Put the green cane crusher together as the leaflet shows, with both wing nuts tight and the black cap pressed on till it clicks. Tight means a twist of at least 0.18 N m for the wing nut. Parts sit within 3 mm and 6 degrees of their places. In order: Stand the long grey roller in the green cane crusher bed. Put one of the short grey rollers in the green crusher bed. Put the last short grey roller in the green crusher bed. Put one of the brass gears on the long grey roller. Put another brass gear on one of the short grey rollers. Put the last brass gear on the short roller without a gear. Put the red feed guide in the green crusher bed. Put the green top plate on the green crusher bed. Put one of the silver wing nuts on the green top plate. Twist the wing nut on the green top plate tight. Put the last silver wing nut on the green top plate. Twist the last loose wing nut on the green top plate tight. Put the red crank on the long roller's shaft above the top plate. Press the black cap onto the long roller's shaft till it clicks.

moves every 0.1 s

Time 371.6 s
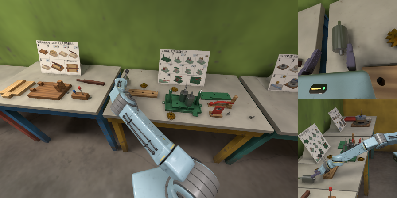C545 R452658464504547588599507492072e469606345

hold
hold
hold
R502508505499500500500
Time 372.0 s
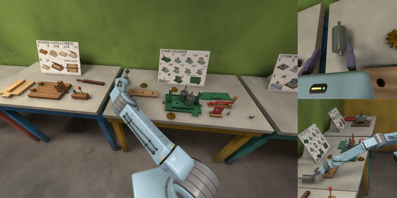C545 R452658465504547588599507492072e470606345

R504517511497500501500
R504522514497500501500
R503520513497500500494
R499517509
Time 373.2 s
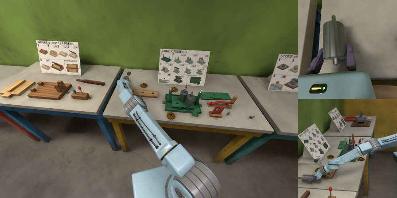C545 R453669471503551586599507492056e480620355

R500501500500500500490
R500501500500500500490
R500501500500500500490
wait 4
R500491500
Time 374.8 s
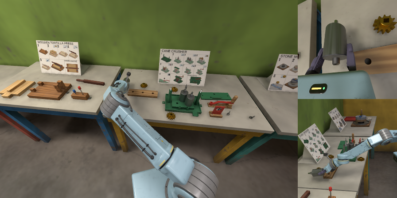C545 R457658450511552585598507483055e461596333

R513499448501514500500e464500450
R513499447501516500500e468503450
R513499446501516500500e474502453
R514500446501516500500e479500455
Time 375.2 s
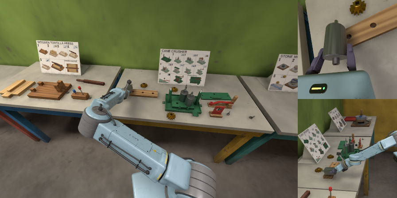C545 R463658426529552580592507462055e448595313

R512501449501514500500
R511503450501511500500
R511504449501508500500
R510505453501506500500
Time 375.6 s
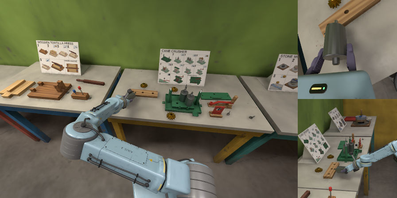C545 R468660404542552574585507447055e441594295

R507507462501505500500
R505509474
R503510486
R501509495
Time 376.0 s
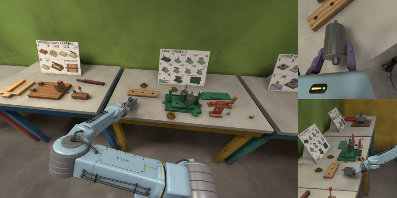C545 R470665392545552572582507444055e438596285

R500505499501501500500
R500500500
R500498500502500500500
hold
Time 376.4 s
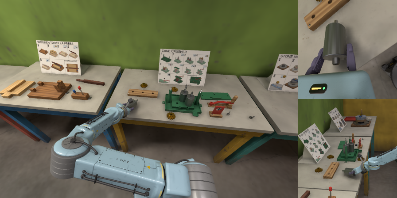C545 R470666392546552572582507443055e438598285

hold
hold
hold
R500499500504500498500
R500500500506500497500
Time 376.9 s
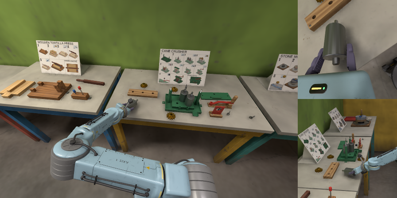C545 R470666392547550573582507443055e437600284

R499501499508500496500
R500501499509500495500
R499501499508500495500
R499500500505500497500
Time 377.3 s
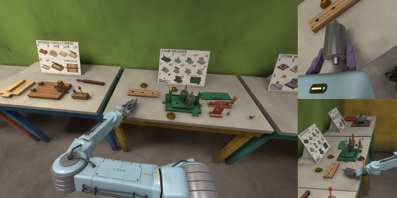C545 R470667392550538578582507444055e435613278

R500499500503500499500
hold
hold
hold
R500500500
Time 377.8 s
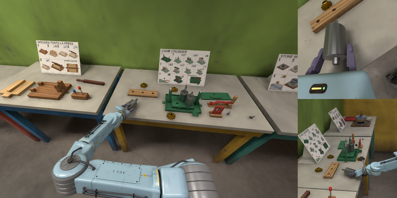C545 R470667392550537578582507444055e435615278

R500502500
R500503499
R500503499
hold
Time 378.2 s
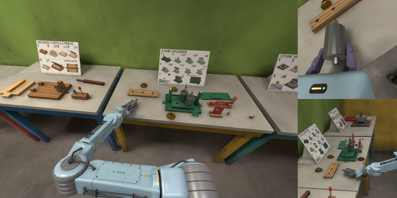C545 R470669392550536579582508444055e435616278

R500499500501500500500
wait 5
R500500500500500500517
hold
R500500500500500499500
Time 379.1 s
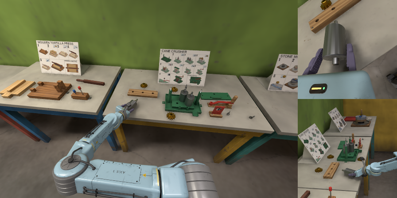C545 R470668392550537578582508444066e435616278

hold
hold
hold
R501494494
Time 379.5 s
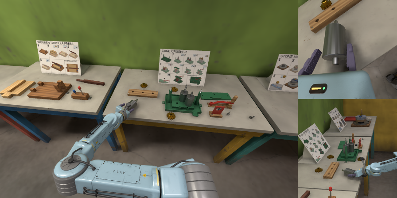C545 R470668392550536578582507444072e435616278

R502486490500499501500
R500477491501497502500
R499473498501495505500
R505480511496492510500
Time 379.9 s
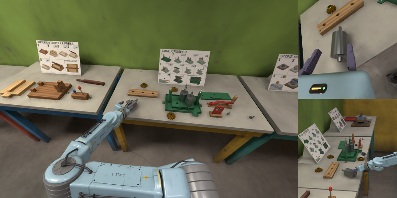C545 R470659390543539581585512449072e435608274

R511491521490491514500
R510498517485494513500
R505501507482497511500
R502502502481499510500
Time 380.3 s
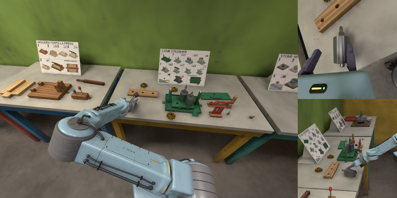C545 R473658395528563572586517452072e445580292

R502501502481499510500
R501501502482499510500
R500501502482499509500
R500501501482499508500
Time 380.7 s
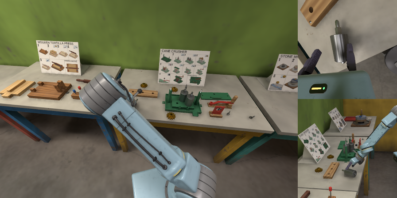C545 R474659396517583553585515449072e468558311

R501500501483499509500e555476541
R500500501483499509500
R501501501482499508500
R502501501482499509500
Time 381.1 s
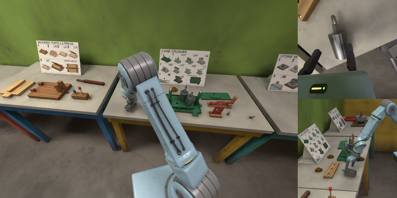C545 R474659396505595530584513447072e490550328

R501501500481499509500
R501501500479499510500
R501501499475499512500
R502500499475499512500
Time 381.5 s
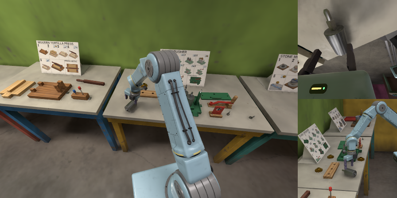C545 R475658396489599499583509445072e510553342

R501499500478499511500
R500499500482499509500
R500500499487500506500
R500501499493500503500
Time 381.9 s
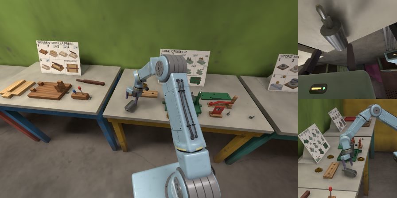C545 R475657396478595476583506445072e519561350

R500501499
hold
hold
hold
R499507499500500502500e499503501
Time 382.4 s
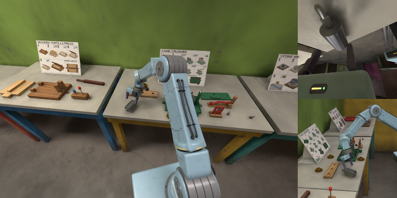C545 R475657396477594475583506445072e520562351

R498515498501500503500
R498522498502501504500
R498524499503501506500
R497522499503500505500
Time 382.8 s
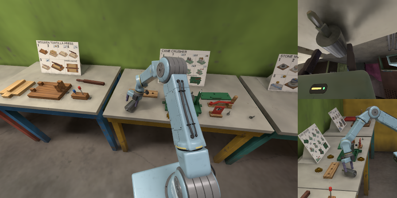C545 R474666395471593478582512444072e521565354

R496517500502500503494
R495512501501500502500
R496509502
hold
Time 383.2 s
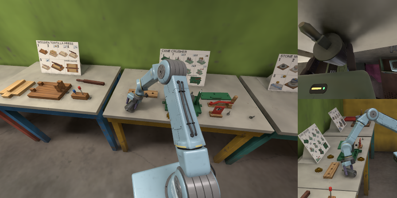C545 R472672396468593480582516445066e522569356

hold
R500500500500501500460
R500500500500501500460
R500500500500500500460
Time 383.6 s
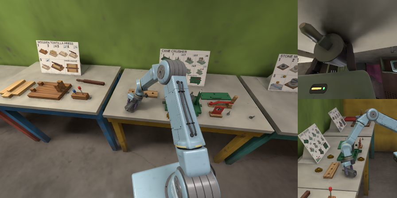C545 R472672396468593480581516444056e522569356

R501500500500499500490
R500500500500500500490
R500500500500500500490
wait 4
R500491499
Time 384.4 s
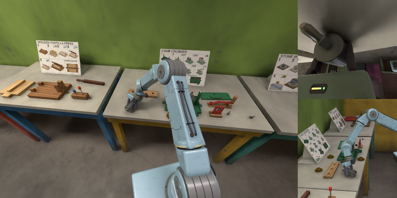C545 R472672396468593480582516445055e522569356

R501482499
R504471498501500501500
R511466497502500501500
R523466494505500500500
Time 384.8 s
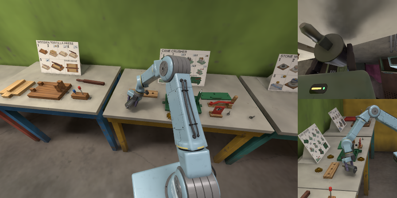C545 R474662395468593481582517445055e524562352

R534471490508500500500
R542475487510500501500e526464472
R546478487512500500500
R546484489516501500500
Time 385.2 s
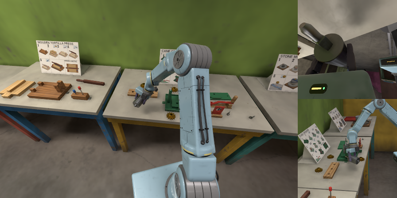C545 R492651390469595495582524448055e535546340

R547489492520501500500e537477471
R544493496523500499500e540483475
R538495499524500499500e532488479
R535497502523501496500
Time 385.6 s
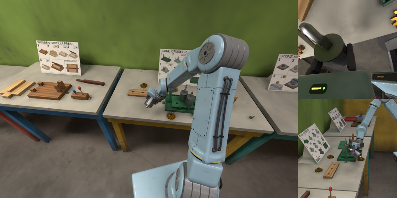C545 R510648387471592527582538458055e549538328

R533498504521503492500
R525498504517504490500
R519498504513505489500
R516498504511505488500
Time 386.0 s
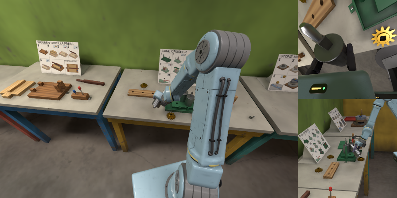C545 R522648389486585551585536463055e541534324

R516498505511506487500
R518497504511506486500
R520496505512506485500
R524496507514507483500
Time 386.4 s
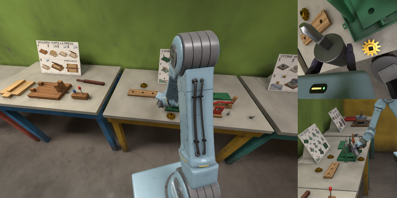C545 R531648390508576565588524460055e524535324

R528496510515508482500e468515512
R533495512515509482500e475519517
R539494515515508482500e480523521
R543494519514507483500e487526526
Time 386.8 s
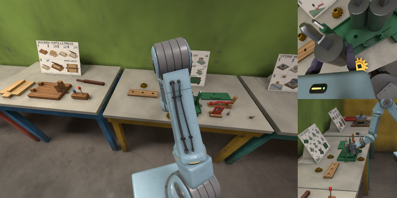C545 R545646395535555576588509453055e513542331

R541496520512506485500e493527527
R534502517509505489500e496527526
R523507512507504493500e497525523
R510511507504502496500e497520518
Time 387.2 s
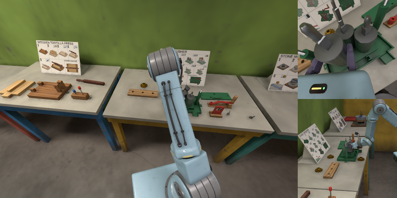C545 R560647402549537579585501447055e511553342

R502510503
R499505501
hold
R499499500
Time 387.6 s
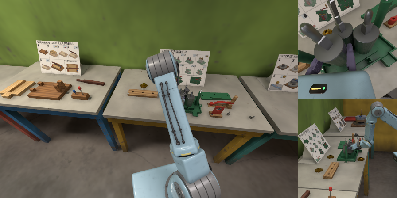C545 R561650403550535579584500446055e510557345

hold
hold
R500499500501500501500
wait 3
R500499499
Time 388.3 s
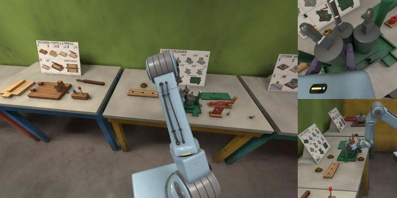C545 R561651403550535579584500446055e510557345

R500502499
R500504499
R499505500
R500504500
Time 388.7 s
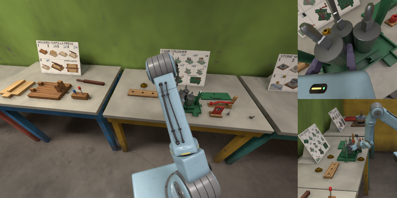C545 R561652403550535579584501446055e510559346

R500504500501499500500
R500504499
R499504499
R499504500
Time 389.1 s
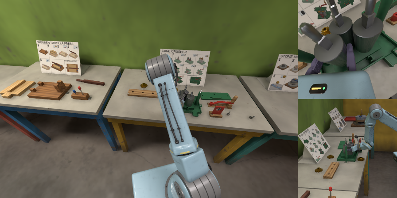C545 R561655403550534580585501447055e509561348

R499504500
R500504500
hold
R500501500
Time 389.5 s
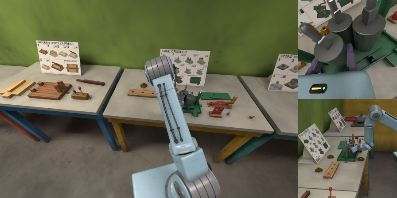C545 R560656403550534580585501447055e509563349

hold
hold
R500499500
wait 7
R500500500500500500515
R500500500500500500511
hold
hold
hold
hold
